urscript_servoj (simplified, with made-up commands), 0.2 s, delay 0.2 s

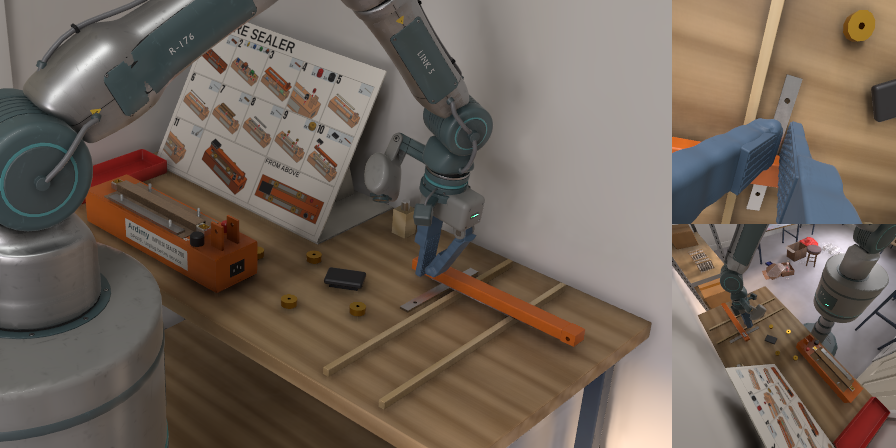R joints 7 54 89 11 38 -22, 634 -42 59, -1 12 -99, -10 99 12, 4. Torso joints 255. Base. Camera -418 -1043 895, 58 67 -47, 77 -64 4
servoj([0.1175, 0.9487, 1.5586, 0.1923, 0.6603, -0.3760])
rq_move(243)
set_torso([0.255])
set_base([0.000, 0.000, 0.0000])

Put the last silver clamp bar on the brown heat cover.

servoj([0.1176, 1.0040, 1.5478, 0.2023, 0.6223, -0.3887])
rq_move(235)
